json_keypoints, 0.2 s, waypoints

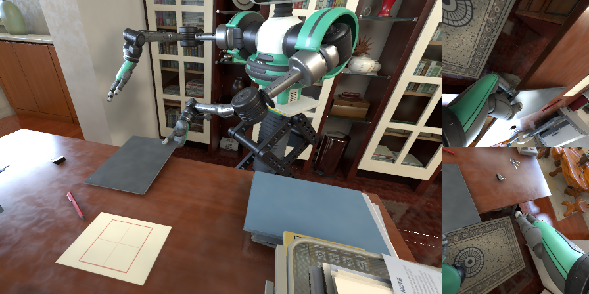R 514 -307 174, -34 5 -94, 92 -17 -34, 30, tips 55 104 75, 27 144 96, 5 153 102, -18 145 97, -40 121 88. L 468 -77 30, 92 38 1, 2 -6 100, 0, tips 16 -35 123, 21 -50 125, 4 -50 124, -12 -48 121, -27 -50 108. Camera 658 632 446, -46 -73 -51, -86 51 5
{"right": {"points": [554.7, -313.2, 286.4, 491.0, -303.0, 182.2, 536.9, -311.4, 165.1], "thumb": [55.3, 103.7, 74.5], "index": [26.9, 143.6, 96.5], "middle": [4.8, 153.1, 102.0], "ring": [-17.5, 144.6, 97.0], "little": [-39.6, 120.7, 88.1]}, "left": {"points": [357.6, -122.7, 28.9, 468.6, -77.2, 39.6, 468.2, -76.0, 19.7], "thumb": [16.2, -35.5, 123.2], "index": [21.1, -50.2, 125.2], "middle": [4.0, -49.7, 123.7], "ring": [-11.9, -48.5, 121.0], "little": [-26.9, -50.1, 108.5]}}

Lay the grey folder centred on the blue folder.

{"right": {"points": [555.1, -312.4, 286.1, 491.7, -302.3, 181.8, 536.9, -310.6, 165.0], "thumb": [55.3, 103.6, 74.5], "index": [26.9, 143.1, 96.9], "middle": [4.8, 152.6, 102.5], "ring": [-17.6, 144.6, 98.1], "little": [-40.2, 122.8, 85.2]}, "left": {"points": [396.7, -104.6, 70.8, 505.7, -61.7, 98.6, 507.7, -58.6, 79.0], "thumb": [18.3, -60.1, 112.0], "index": [19.3, -34.3, 117.8], "middle": [4.0, -45.9, 121.8], "ring": [-11.5, -45.9, 119.7], "little": [-27.9, -50.1, 109.1]}}
